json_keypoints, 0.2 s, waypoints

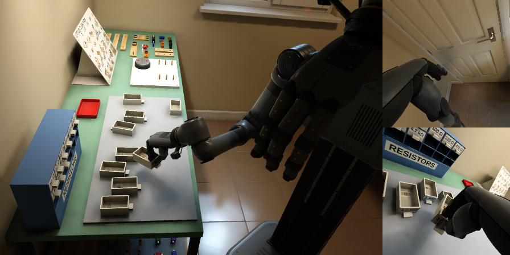R 472 -404 97, 3 -11 -99, 30 -95 11, 0, tips 16 41 123, 24 54 125, 6 53 124, -13 41 63. L 603 60 581, 0 0 -100, -100 0 0, 96, tips 17 13 122, 29 -106 123, 6 -107 125, -18 -107 121. Camera 923 182 812, -57 -55 -61, -75 65 11
{"right": {"points": [468.0, -391.6, 215.8, 468.9, -394.8, 95.4, 474.9, -413.8, 97.6], "thumb": [16.4, 40.5, 122.9], "index": [24.1, 53.7, 125.0], "middle": [5.6, 53.1, 124.3], "ring": [-13.2, 40.5, 63.3]}, "left": {"points": [603.3, 60.5, 700.8, 545.1, 60.4, 580.9, 661.1, 60.4, 580.8], "thumb": [16.9, 12.7, 122.0], "index": [29.1, -106.0, 123.5], "middle": [5.6, -106.9, 124.6], "ring": [-18.0, -107.0, 121.0]}}

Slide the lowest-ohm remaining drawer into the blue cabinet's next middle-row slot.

{"right": {"points": [493.4, -409.6, 230.3, 496.6, -415.5, 110.1, 505.5, -433.3, 112.9], "thumb": [22.4, 73.8, 104.3], "index": [22.1, 32.7, 115.0], "middle": [5.6, 35.0, 114.3], "ring": [-13.2, 40.5, 61.1]}, "left": {"points": [603.2, 59.7, 700.9, 545.0, 59.7, 580.9, 661.0, 59.7, 580.8]}}
